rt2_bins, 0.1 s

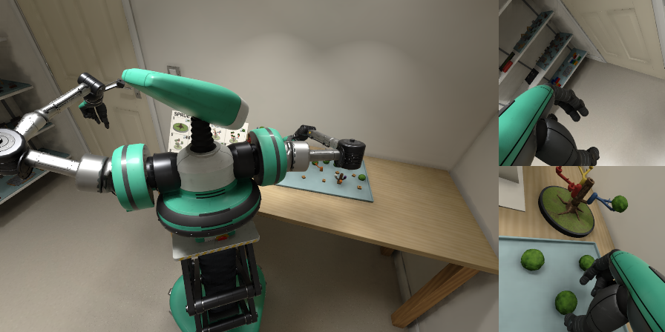R 417 -478 60, -1 0 -100, 94 34 -1, 29, tips 15 16 125, 15 77 125, 7 44 74, -10 40 66, -21 39 60. L 475 368 331, 0 0 -100, -85 -53 0, 45, tips 15 -16 124, 24 -76 125, 6 -77 125, -10 -40 66, -21 -39 59. Base. Camera -538 44 835, 74 -24 -63, -28 -96 3

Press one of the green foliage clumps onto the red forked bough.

0 128 128 128 128 128 128 176 128 128 128 128 128 128 128 128 128 128 128 128 128 128 128 128 128 128 128 128 128 134 128 128 128 128 128 128 128 128 128 128 128 128 128 128 128 128 128 128
